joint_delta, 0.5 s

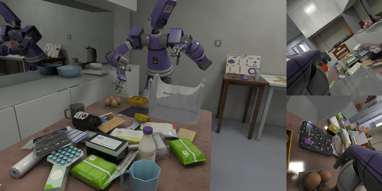R joints 78 29 -65 90 32 -60 6, 612 -79 116, 29 -28 -91, 70 71 0, 35, tips 15 12 124, 15 81 126, 6 43 74, -10 40 66. L joints 46 54 -2 129 42 -73 29, 528 284 336, 45 -4 -89, -89 7 -45, 96, tips 15 26 115, 21 -120 115, 4 -120 116, -13 -121 113. Torso joints 445. Base. Camera 1649 510 465, -89 -34 -31, -37 93 4

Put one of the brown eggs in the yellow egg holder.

R459484490450461560502501t500499500i500500500m500500500r500500500 L501499498501497498502500t500500500i500499500m500500500 B500500500
